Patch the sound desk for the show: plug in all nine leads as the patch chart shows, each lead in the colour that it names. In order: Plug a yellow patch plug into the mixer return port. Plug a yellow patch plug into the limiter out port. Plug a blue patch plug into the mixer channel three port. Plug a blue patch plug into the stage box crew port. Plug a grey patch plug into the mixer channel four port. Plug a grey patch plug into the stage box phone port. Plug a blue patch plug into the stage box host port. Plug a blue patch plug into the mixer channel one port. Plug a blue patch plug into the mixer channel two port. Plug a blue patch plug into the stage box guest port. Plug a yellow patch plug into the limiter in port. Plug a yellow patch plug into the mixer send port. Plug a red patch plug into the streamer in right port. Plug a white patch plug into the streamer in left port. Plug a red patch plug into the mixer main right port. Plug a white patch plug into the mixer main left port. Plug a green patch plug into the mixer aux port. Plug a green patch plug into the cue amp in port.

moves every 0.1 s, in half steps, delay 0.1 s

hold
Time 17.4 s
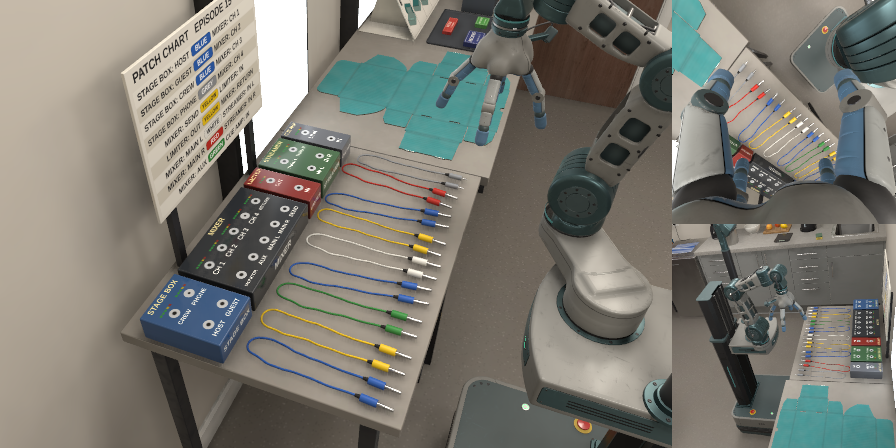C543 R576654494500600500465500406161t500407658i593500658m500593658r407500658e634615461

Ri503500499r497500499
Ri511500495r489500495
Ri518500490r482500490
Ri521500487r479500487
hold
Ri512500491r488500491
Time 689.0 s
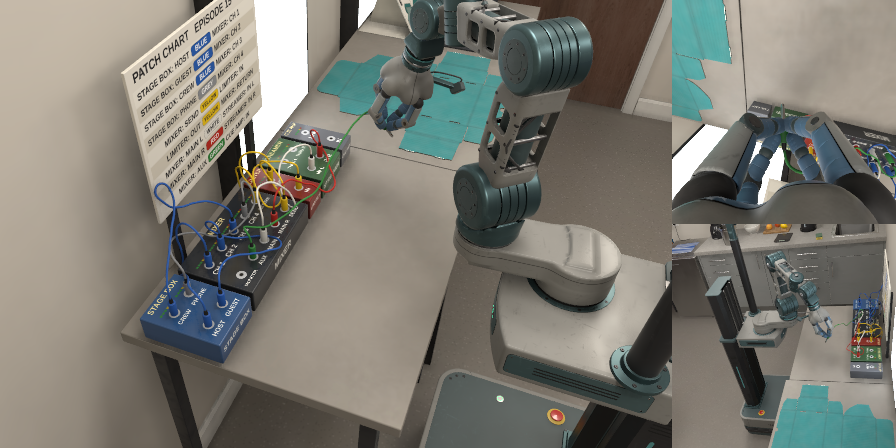C543 R531676519477595521420494441007t500492657i510500658m500518656r481500657e573598440

hold
hold
hold
hold
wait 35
R494504508502500505500
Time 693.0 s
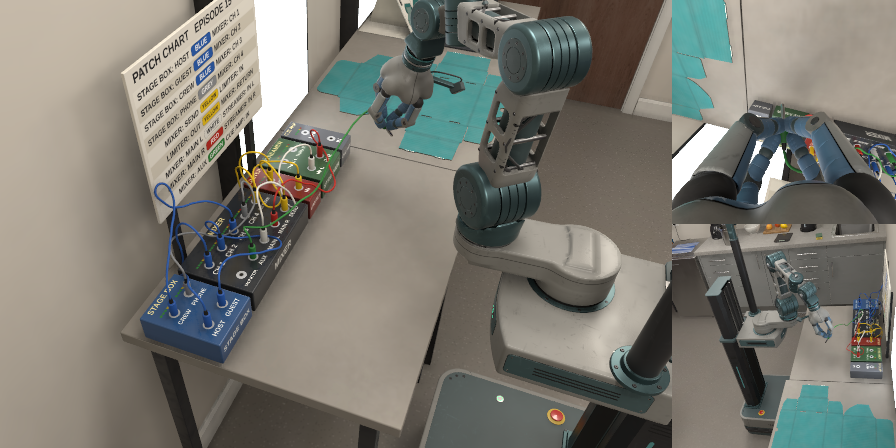C543 R531676519476595521420493441007t500492657i510500658m500518656r481500657e573598440

R486508516502502510500
R483512523500504513500
R479516526501504516500
R477518529503504517500
R475516530502504519500
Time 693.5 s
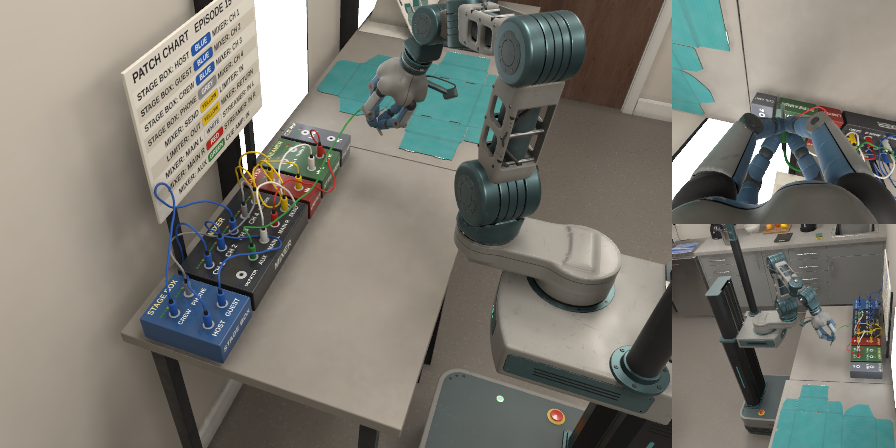C543 R525680525466591524419485443007t500492657i510500658m500518656r481500657e572598446

R476516528500504518500
R476516528500504518500
R476516528502504519500
R476516528502504519500
R477516529502504519500
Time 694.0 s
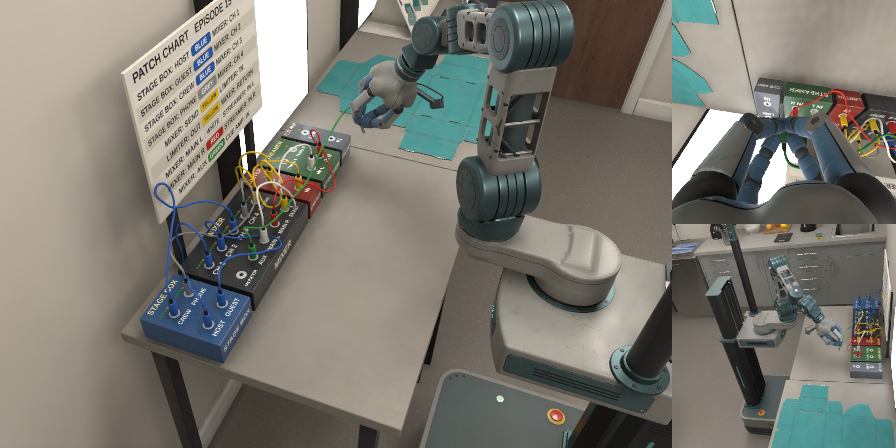C543 R519684532453585526421473445007t500492657i510500658m500518656r481500657e571598454

R477518529500502518500
R477518529500502518500
R477516531500504518500
R476516528500504518500
R477516527500502518500
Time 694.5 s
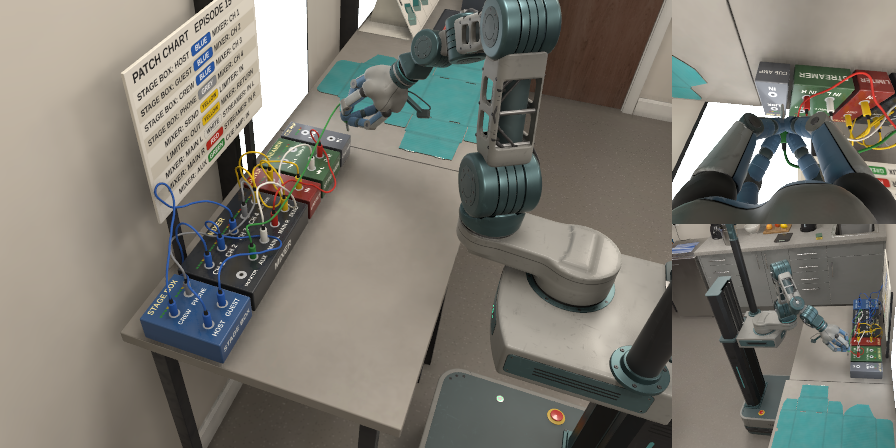C543 R512688540441576528424460448007t500492657i510500658m500518656r481500657e571599467

R482514520500502513500
R487510514500502509500
R492504507501502507500
hold
R502500501500500500500
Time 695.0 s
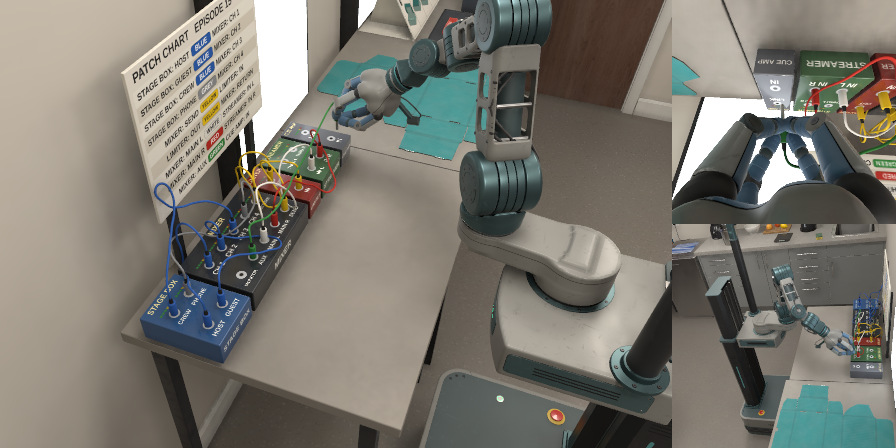C543 R508691544434570529428453449007t500492657i510500658m500517656r481500657e570601475

hold
hold
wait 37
R498502504
R497506505497500501500
R496510509
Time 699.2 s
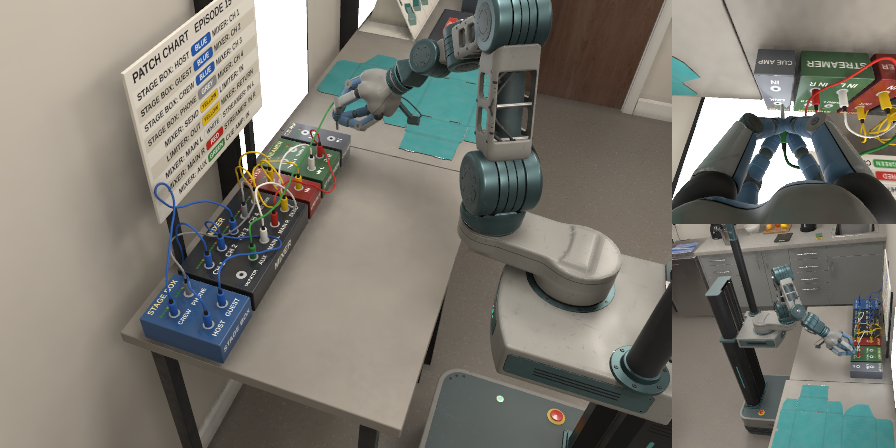C543 R508691544435570529428454449007t500492657i510500658m500517656r481500657e570602476

R495510511496500503500
R494512513495500502500
R494512513495500502500
R494512513495500502500
R496510514
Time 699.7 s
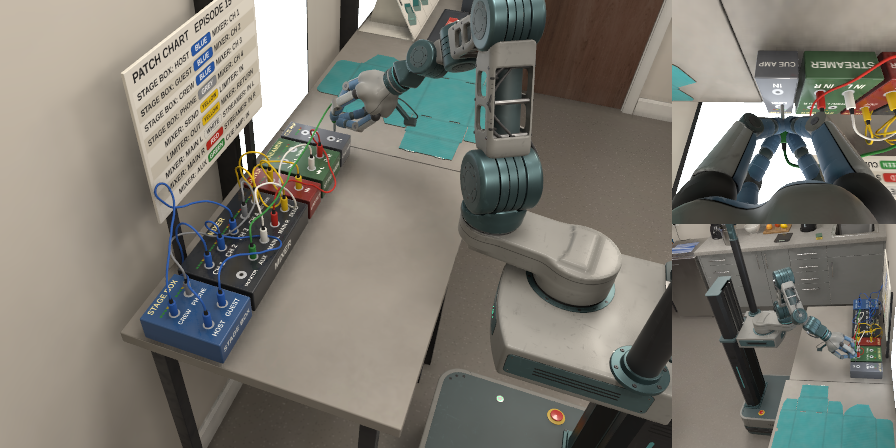C543 R506694547434570526429450451007t500492657i510500658m500517656r481500657e570604482

R496512514496500500500
R495510511495500502500
R496508509
R498506508
hold
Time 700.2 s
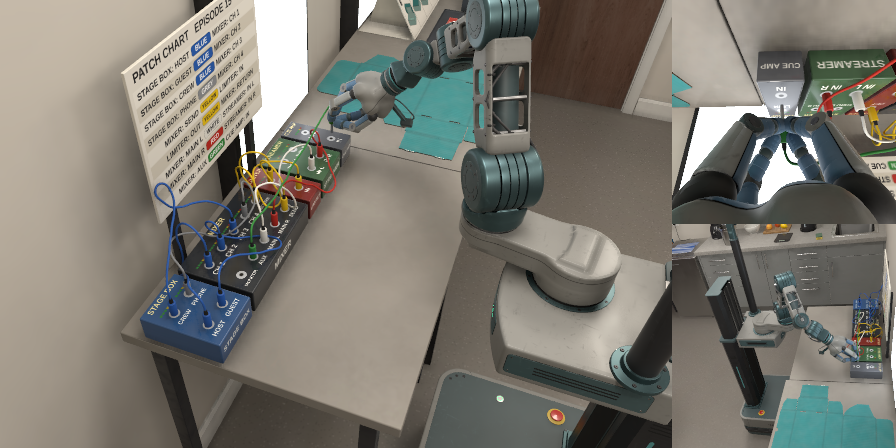C543 R505697551433570523429448452007t500492657i510500658m500517656r481500657e569606488

hold
hold
R500500500498500499500
hold
hold
hold
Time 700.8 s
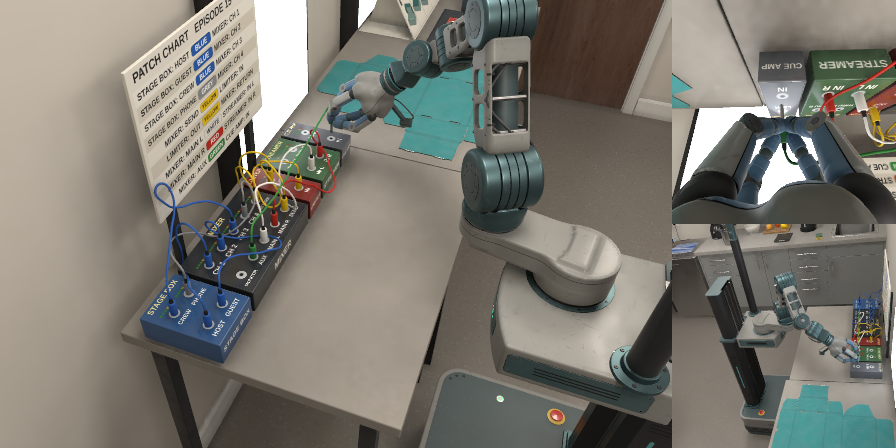C543 R505697551433571522429448453007t500492657i510500658m500517656r481500657e569606488

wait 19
R500504500499500502500
R500508500
R500510500497502501500
R500512500496502503500
R498510499496500503500
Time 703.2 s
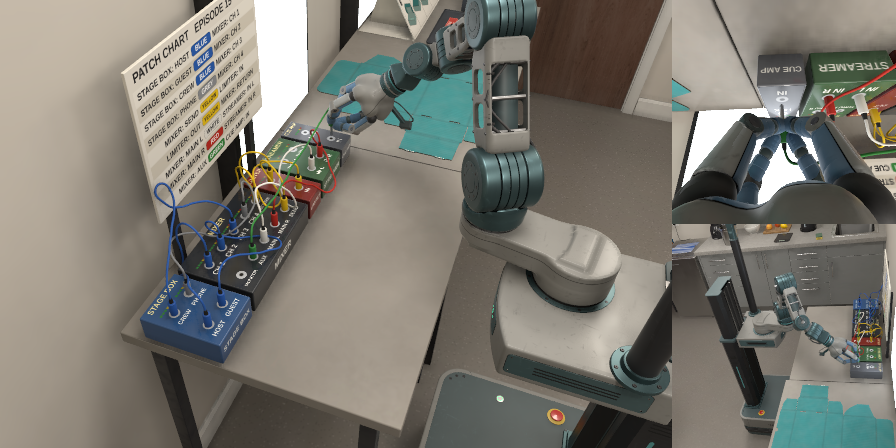C543 R505699551432570522429446454007t500492657i510500658m500517656r481500657e569607489

R499506502
hold
hold
R500500500
hold
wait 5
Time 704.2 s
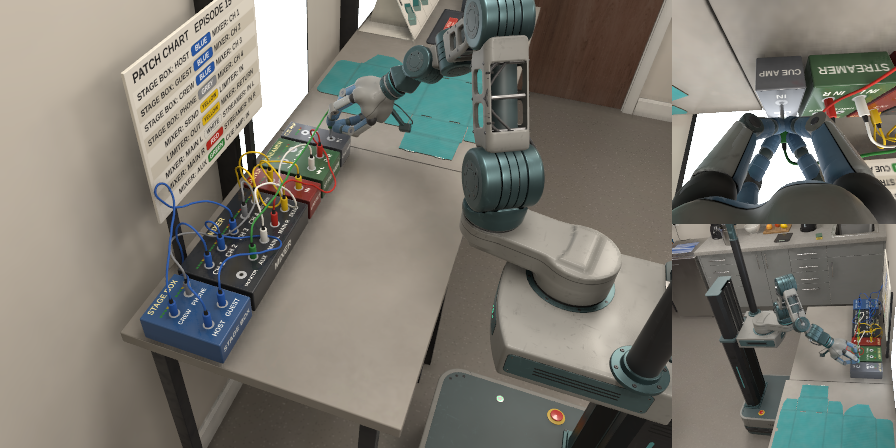C543 R504700551432570521430445454007t500492657i510500658m500517656r481500657e569608491

hold
hold
hold
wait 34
R500502500
R501504498
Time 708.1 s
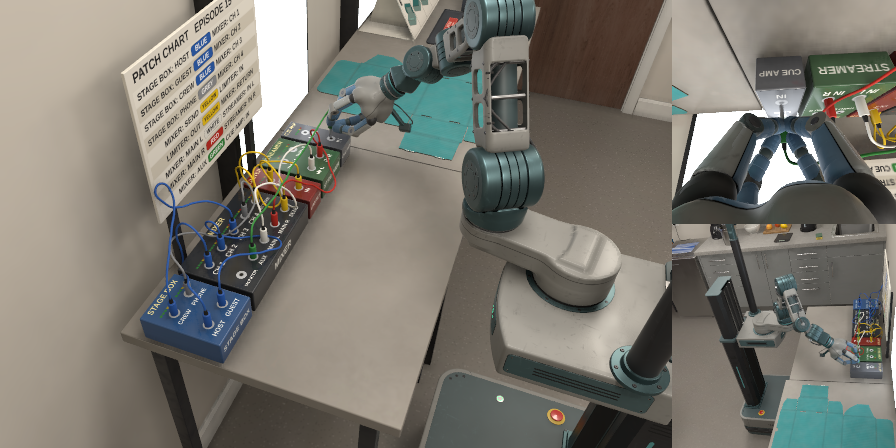C543 R504700551432570521430445454007t500492657i510500658m500517656r481500657e569608491

R501506498
R500506500
R500506500
R500506500
R500508500
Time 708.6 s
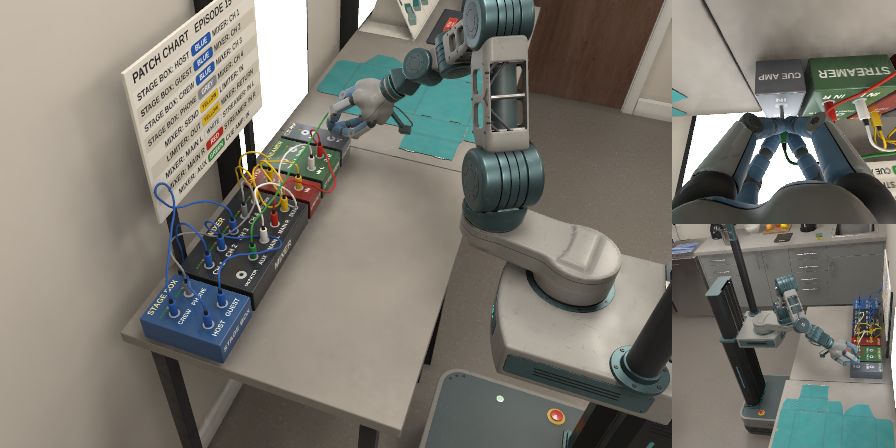C543 R505702551432570521430445454007t500492657i510500658m500517656r481500657e569608491

R500508500
R500508500
R500508500
R500510500
R500510500
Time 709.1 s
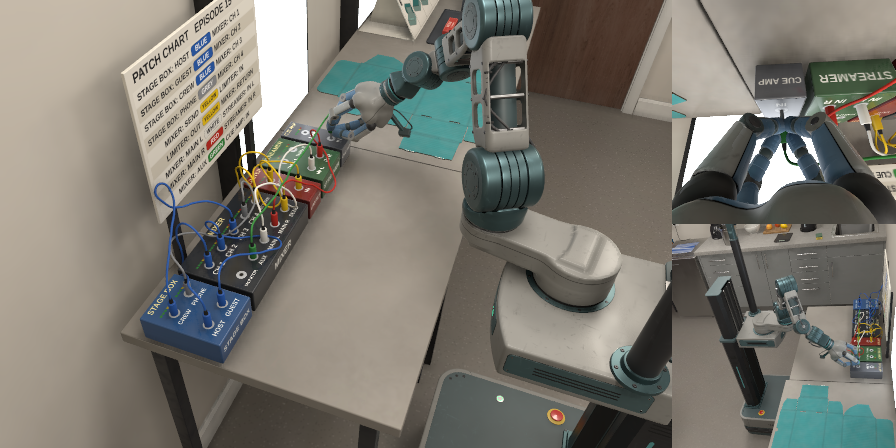C543 R505703551432570521430445454007t500492657i510500658m500517656r481500657e569609493

R500500500500500500500
hold
hold
hold
hold
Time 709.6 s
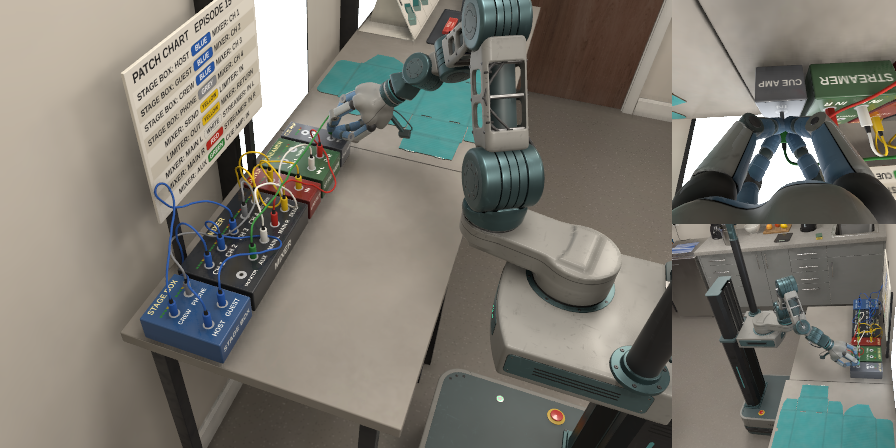C543 R505704551432570521430445454007t500492657i510500658m500517656r481500657e569609493

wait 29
Rt500507496i488500494m500491496r510500496
R500498500498500499500t500500498i497500496m500496498r505500498
Rt500491500i507500499m500502500r499500500
Rt500487500i511500500m500504501r497500501
Rm500504501
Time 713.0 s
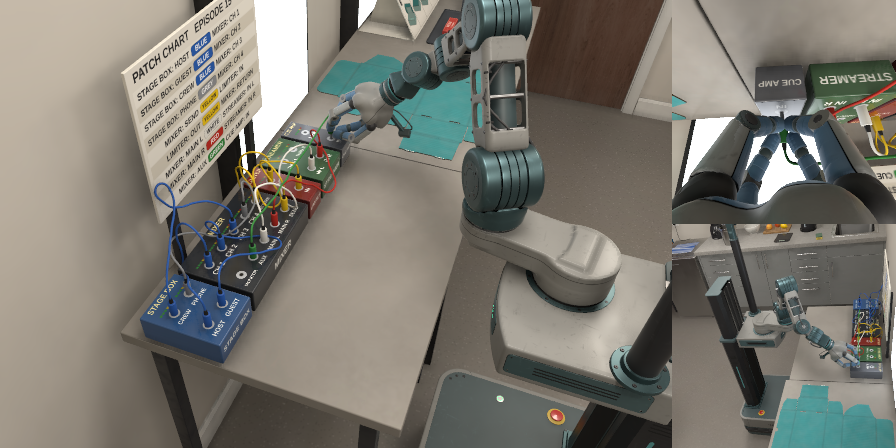C543 R505704551432570521430445455013t500487657i514500657m500519657r480500657e569609493

R500500500m500504501
Rr499500500
Rm500503501
R500496500503500499500
R497484501505500498500
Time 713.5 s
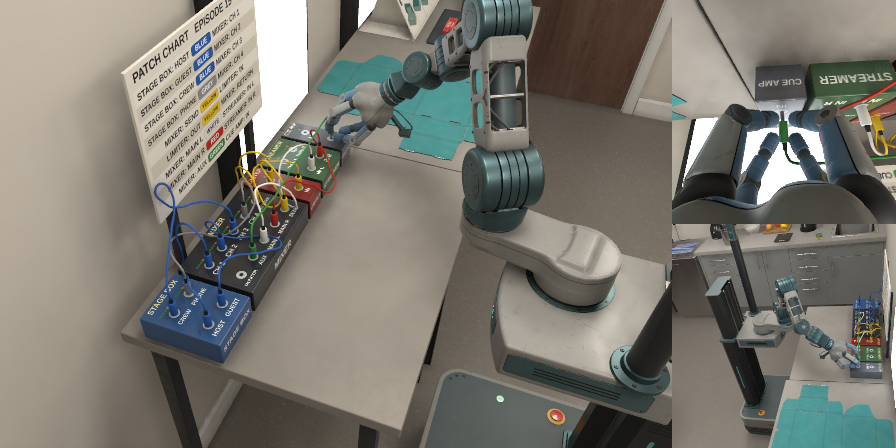C543 R505704551432570521430445454026t500478657i522500658m500523658r478500657e569609493

R495478502506500496500
R495482502506500496500m500499500
R495490502506500496500
R496496500
hold
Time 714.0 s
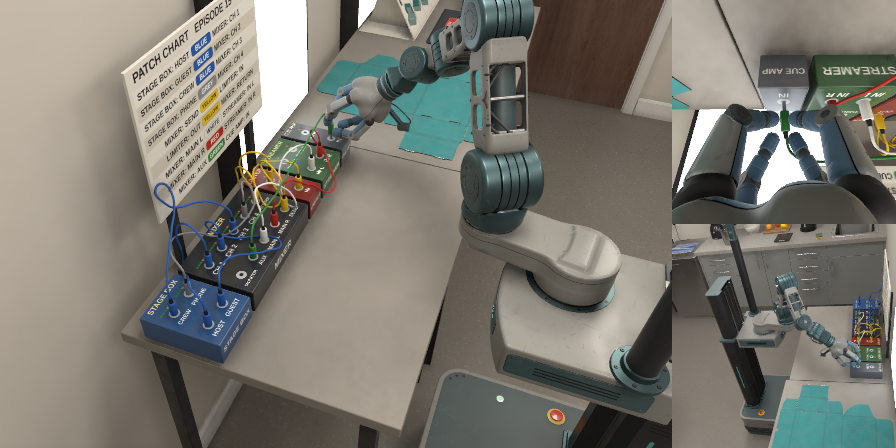C543 R504700551434571525428450451024t500478657i522500658m500521657r478500657e568607489

hold
R500498500t500504500i495500500m500496500r505500500
hold
Rt500504500i495500500m500496500r505500500
Rt500504500i494500500m500501500r505500500
Rt500504500i494500500m500501500r505500500
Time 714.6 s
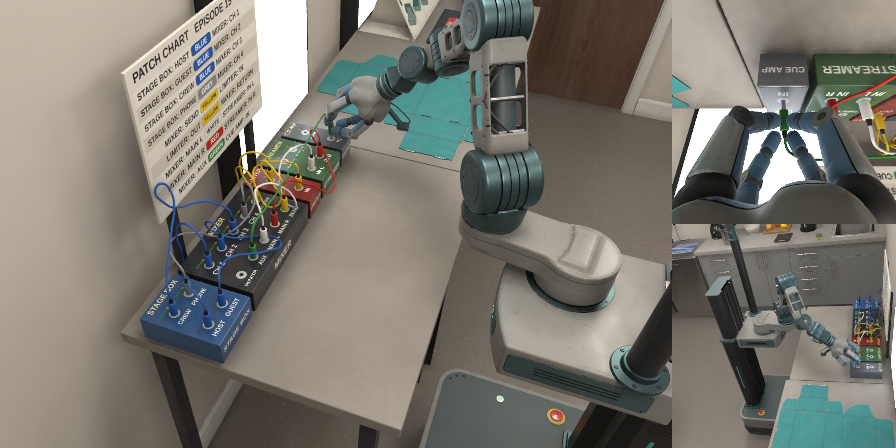C543 R503700551434571525428450451017t500482657i517500658m500517657r482500658e568607488

Rt500504500i494500500r505500500
Rt500504500i494500500r501500500
Rt500504500i496500499
Rt500505500i499500499r500500499
Rt500505500i500500499
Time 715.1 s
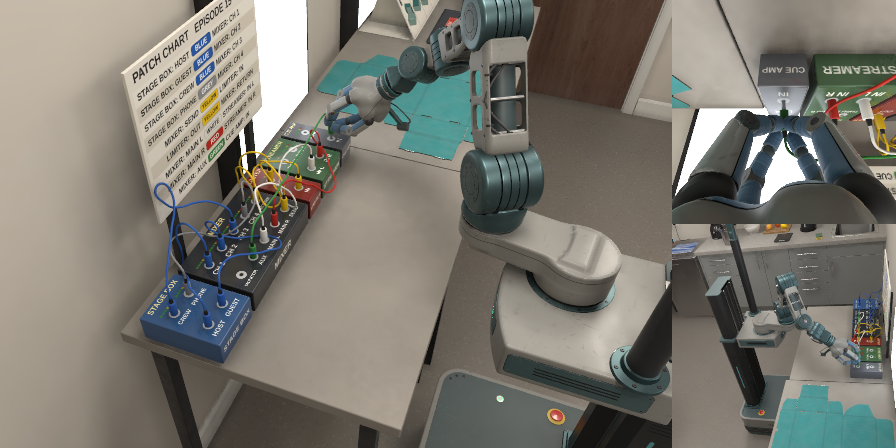C543 R503700551434571525428450451012t500487658i511500659m500518657r485500658e568607488

Rt500506500
Rt500502498i495500498m500497499r504500498
Rt500506496i489500495m500491496r511500495
Rt500506496i489500495m500490496
Rr509500496
hold
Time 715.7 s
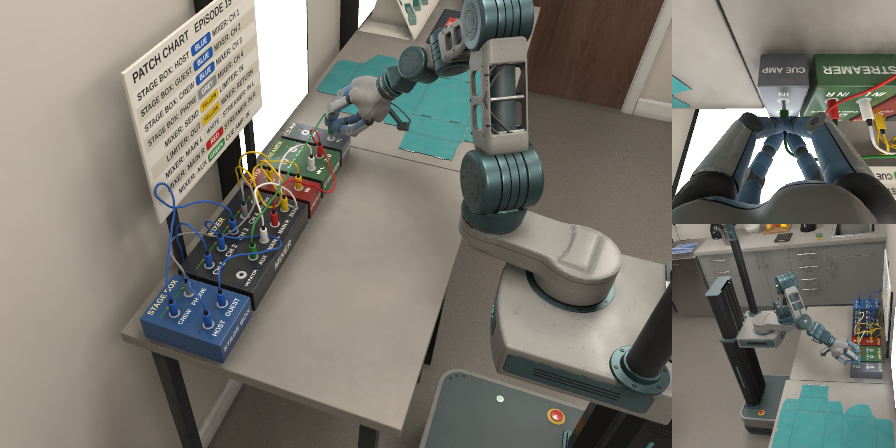C543 R503700551434571525428450451007t500491658i510500658m500516657r487500657e568607488

Rt500507497i489500495m500491496r510500496
Ri488500494m500490495r511500495
Rt500508496m500489495r512500495
R500502500t500506497i491500495m500492496r509500496
R500508500
R500514500
R498518499
R498516499
R499514497m500492497
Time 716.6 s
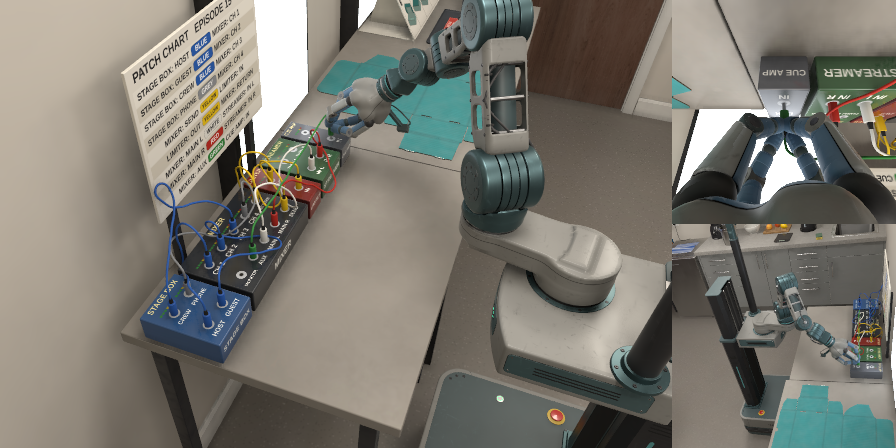C543 R504701551434570525428450451006t500491658i510500658m500516657r487500658e568608489

R498518499
R498518499
R498518499
R498518499
R498518499
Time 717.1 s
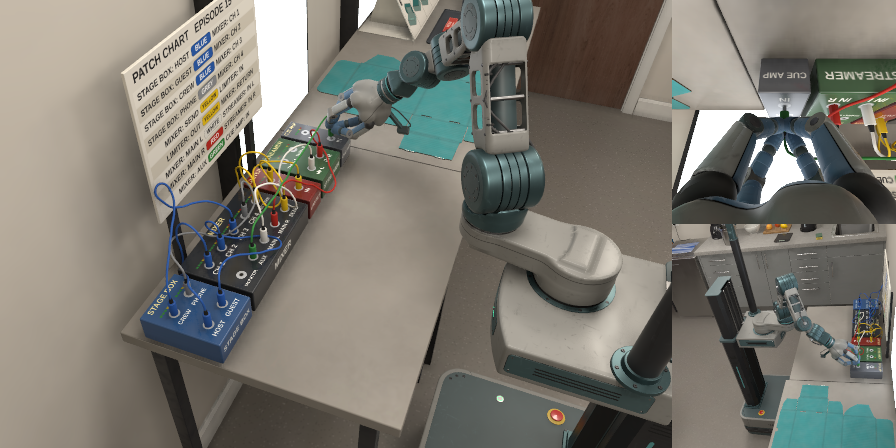C543 R504702551433570526429450451006t500491657i510500658m500516657r487500658e568608490

R498518499
hold
R498516499
R498518499
R498518499
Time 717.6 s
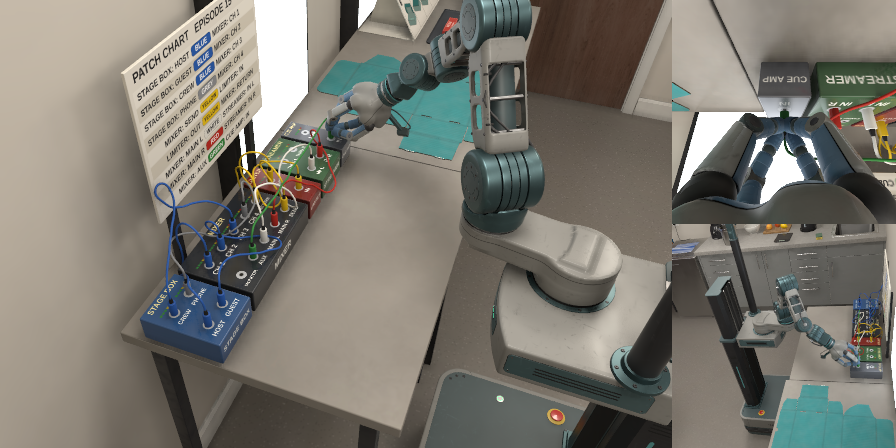C543 R504703551433570525429450451006t500491657i510500658m500516657r487500658e568609491

R498516499
R498516499498500499500
R498518499
R498520499
R499520497
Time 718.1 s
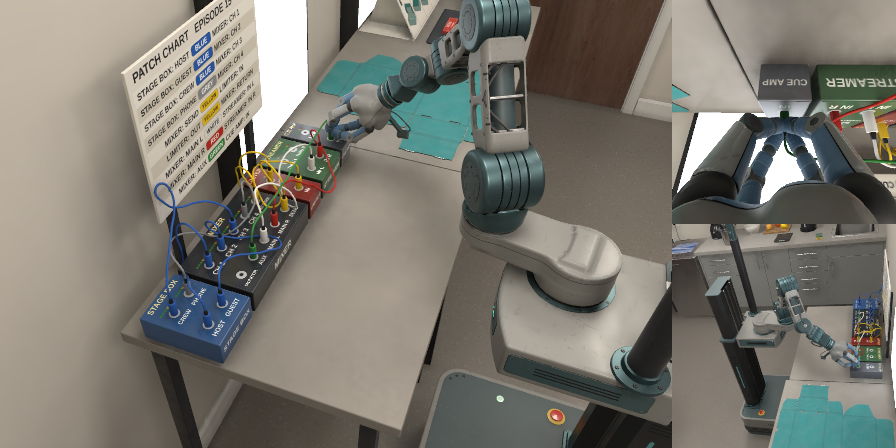C543 R504704551433569526429450451006t500491657i509500657m500516657r487500658e568609492

R499522497496500498500
hold
hold
R496514498
R496508498
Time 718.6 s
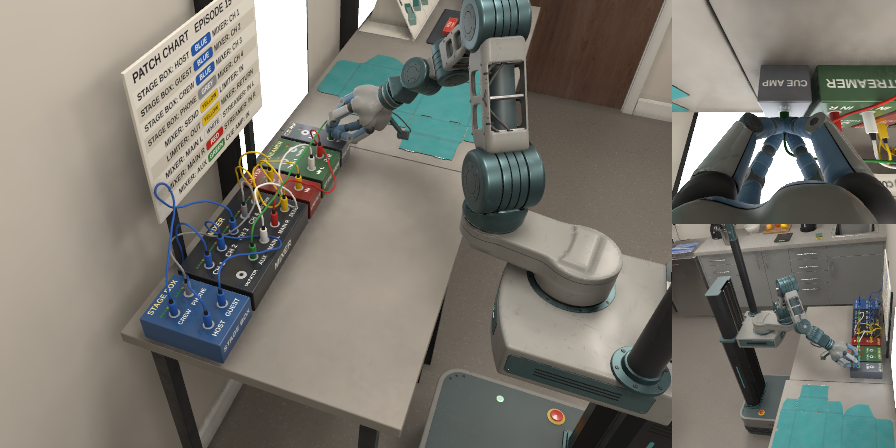C543 R504705551432569526430449450006t500491657i509500657m500516657r486500658e568609492

R496504498
R498500499
R498498499
hold
hold
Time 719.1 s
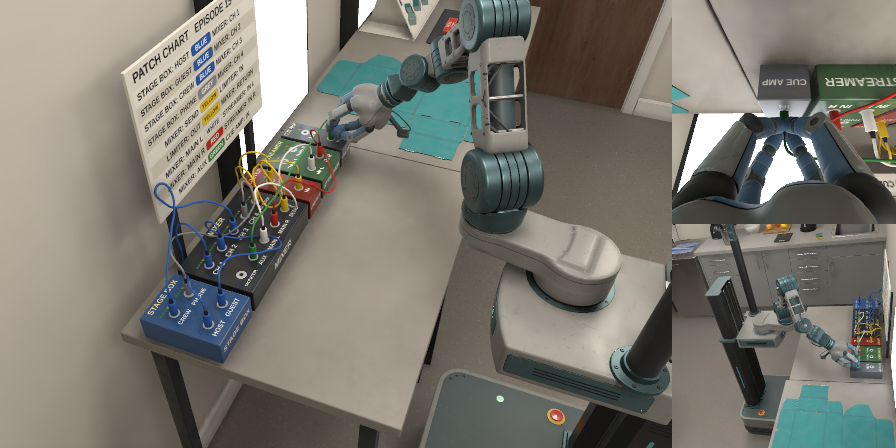C543 R504704551433570525429449451006t500491657i510500658m500516657r486500658e568609491

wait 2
R498498499
R498496499
hold
R498496499t500506497i490500495m500492496r510500495
Rt500507496i488500494m500491495r511500494
Ri487500493m500489494r513500493
Rt500509496i486500493m500488494r514500493
Rt500509495i485500492m500487493r515500492
Rt500510495i484500491m500486493r516500492
R498496499t500507495i487500492m500489493r513500492
Rt500497498i499500496m500498497r502500496
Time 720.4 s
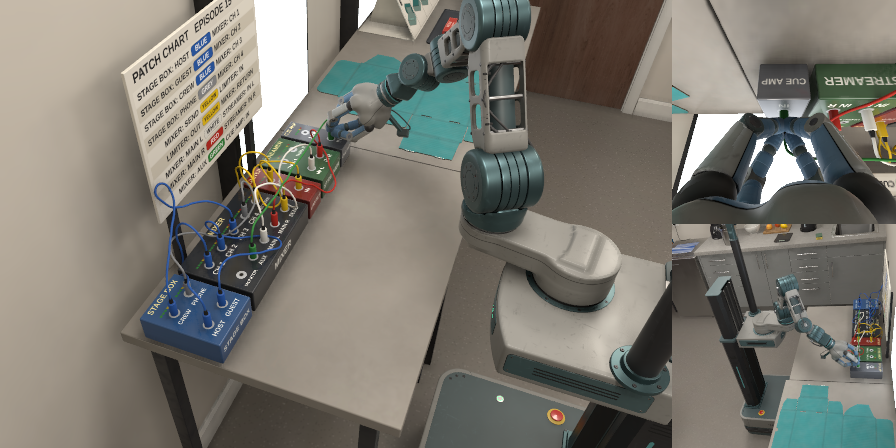C543 R504704551434571525429450451004t500492657i509500658m500515657r487500658e568609491

Rt500486500i512500499m500508500r491500499
Rt500483501i517500500m500511501r487500500
Rm500512501r486500501
Rm500511501r492500501
Rm500508501r497500500
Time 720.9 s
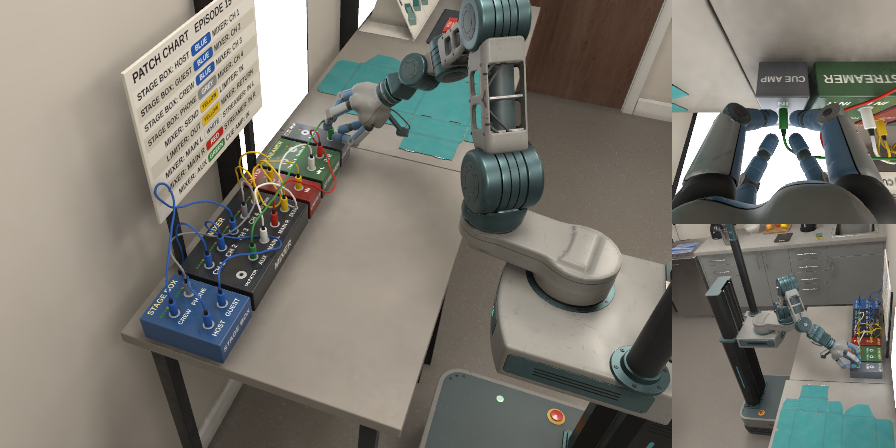C543 R503703551433570525429449451030t500475657i525500657m500524656r474500657e568608491

Rm500507502
R501498498r501500500
R503496499
R513490495499500497500
R527482490498500495500m500502501
R541470484499500493500
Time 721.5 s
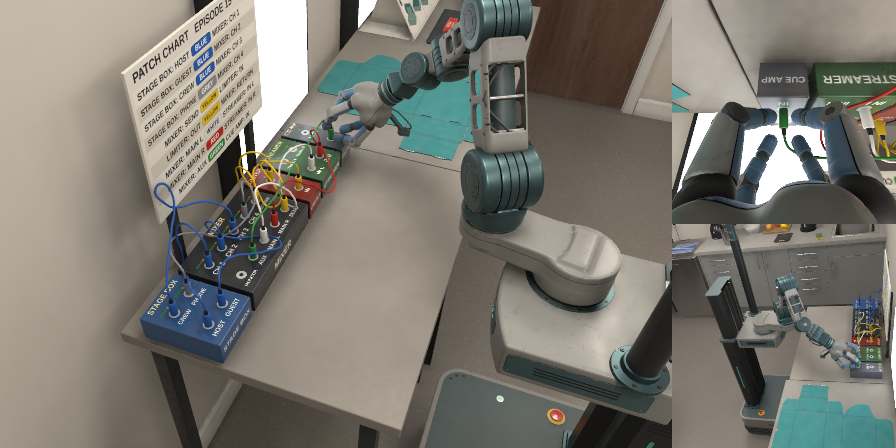C543 R505703551434571524429450451036t500474658i526500657m500529657r474500657e568608490

R556460480497500492500m500500501
R564458477496498489500t500490500i509500500m500507500r490500500
R564458477497494488500m500506499
R558462474497486488500t500490500i510500500m500508499r489500500
R552466474496478485500t500483500i518500500m500516499r482500500
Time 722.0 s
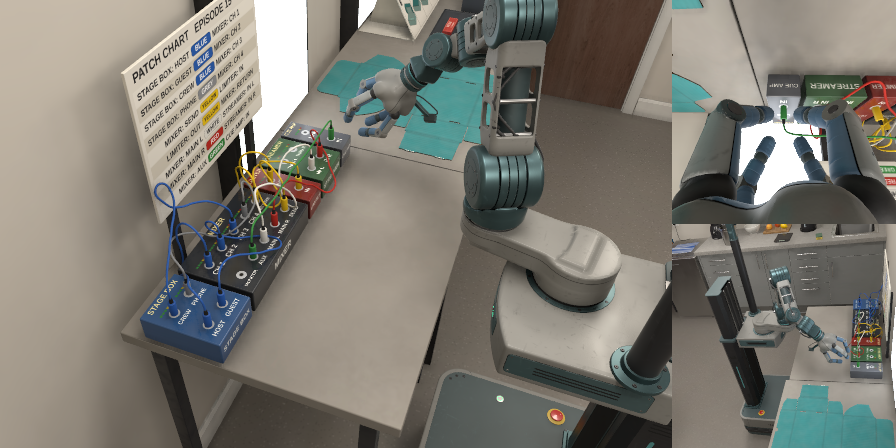C543 R519693545439576522425455451049t500466658i532500657m500534658r467500657e574601478

R547468471496474485500t500491500i510500500m500509500r490500500
R541468464496474485500t500483500i518500500m500517500r483500500
R537470460496474485500t500494500i508500500m500507500r493500500
R534472456496472485500t500484500i517500500m500517500r483500500
R529478461497474488500t500493500i508500500m500508500r492500500
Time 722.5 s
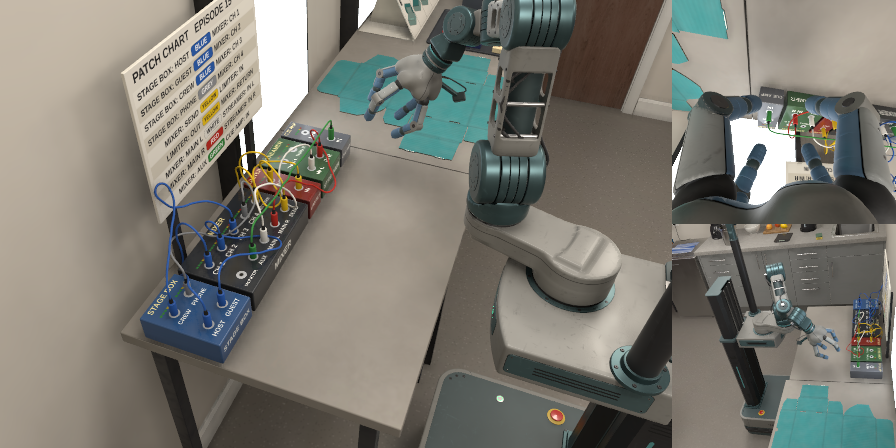C543 R532684536447584508432464436086t500447658i552500657m500552658r448500657e578599471

R521484470495480491500t500484500i517500500m500518500r483500500
R511490481496488494500t500477500i524500500m500525500r476500500
Rt500478500i523500500m500523500r477500500
R501500498t500487499
Rm500506499
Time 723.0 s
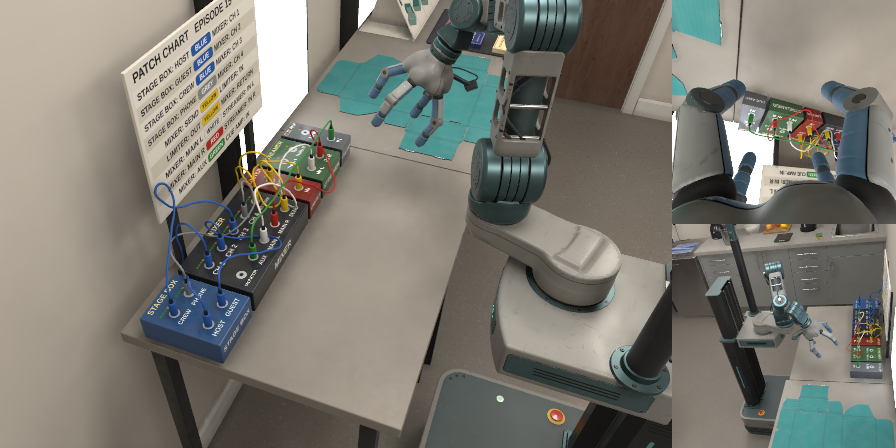C543 R537680529453588499439467428141t500419658i579500658m500579658r421500658e579598467

hold
hold
hold
hold
hold
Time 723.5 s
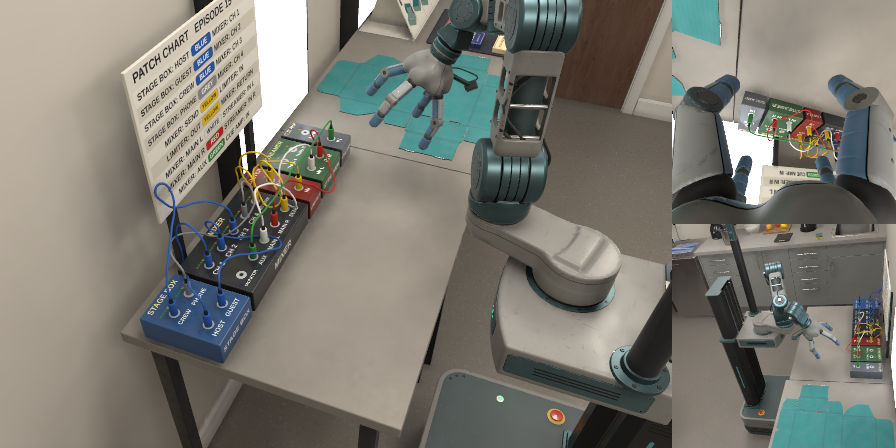C543 R537680529453588499439467428151t500415658i585500658m500585658r415500658e579598468

hold
hold
hold
hold
hold
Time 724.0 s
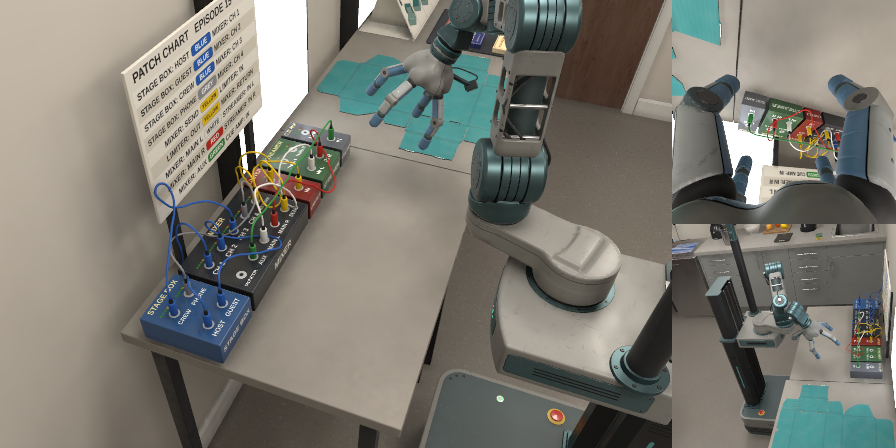C543 R537680529453588499439467428151t500415658i585500658m500585658r415500658e579598468

done
